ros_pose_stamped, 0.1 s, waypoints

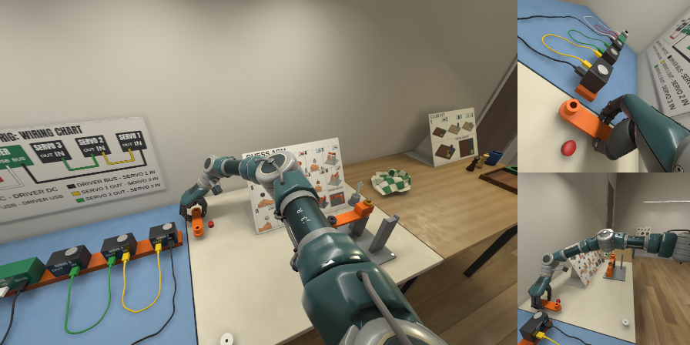R 678 -270 815, 1 0 -100, 41 91 0, 30, tips 15 22 124, 23 67 125, 6 67 125, -10 43 56, -22 42 51. Base. Head -44 33. Camera 119 -67 1368, 60 -58 -54, -70 -72 0
pose: {position: {x: 0.6778, y: -0.2698, z: 0.8151}, orientation: {x: 0.207, y: 0.978, z: 0.000, w: 0.004}}
gripper: {position: 0.0304}
thumb: {thumb_x: 0.0152, thumb_y: 0.0220, thumb_z: 0.1243}
index: {index_x: 0.0233, index_y: 0.0674, index_z: 0.1255}
middle: {middle_x: 0.0060, middle_y: 0.0674, middle_z: 0.1252}
ring: {ring_x: -0.0101, ring_y: 0.0426, ring_z: 0.0560}
little: {little_x: -0.0217, little_y: 0.0416, little_z: 0.0511}
base: {forward: 0.0000, left: 0.0000, turn_left: 0.000}
head: {pan: -0.769, tilt: 0.570}

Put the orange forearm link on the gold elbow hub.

pose: {position: {x: 0.6778, y: -0.2701, z: 0.8423}, orientation: {x: 0.214, y: 0.977, z: 0.003, w: 0.001}}
gripper: {position: 0.0162}
thumb: {thumb_x: 0.0169, thumb_y: 0.0457, thumb_z: 0.1176}
index: {index_x: 0.0218, index_y: 0.0547, index_z: 0.1217}
middle: {middle_x: 0.0060, middle_y: 0.0559, middle_z: 0.1212}
ring: {ring_x: -0.0106, ring_y: 0.0421, ring_z: 0.0565}
little: {little_x: -0.0213, little_y: 0.0415, little_z: 0.0511}
base: {forward: -0.0002, left: 0.0001, turn_left: -0.001}
head: {pan: -0.768, tilt: 0.570}
